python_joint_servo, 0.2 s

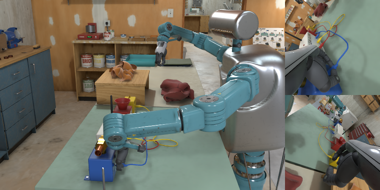R joints 121 62 -86 102 124 -76 -34, 480 -228 223, 0 0 -100, 21 98 0, 12, tips 17 27 106, 18 66 108, 6 43 74. L joints 93 70 -86 56 128 -84 -105, 509 503 30, 12 2 -99, -9 100 1, 0, tips 18 -35 105, 19 -56 108, 7 -45 63. Torso joints 201. Camera 262 1313 570, 20 -93 -32, -98 -20 0
right.servo_j([2.104, 1.079, -1.505, 1.784, 2.160, -1.328, -0.602])
right.gripper.move(0.012)
right.move_thumb(0.017, 0.027, 0.106)
right.move_index(0.018, 0.066, 0.108)
right.move_middle(0.006, 0.043, 0.074)
left.servo_j([1.625, 1.215, -1.506, 0.984, 2.227, -1.475, -1.829])
left.gripper.move(0.000)
left.move_thumb(0.018, -0.035, 0.105)
left.move_index(0.019, -0.056, 0.108)
left.move_middle(0.007, -0.045, 0.063)
torso.move(0.201)

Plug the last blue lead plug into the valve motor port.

right.servo_j([2.103, 1.076, -1.505, 1.781, 2.160, -1.328, -0.603])
right.gripper.move(0.013)
left.servo_j([1.630, 1.180, -1.501, 0.924, 2.225, -1.489, -1.847])
left.move_thumb(0.019, -0.053, 0.096)
left.move_index(0.022, -0.038, 0.094)
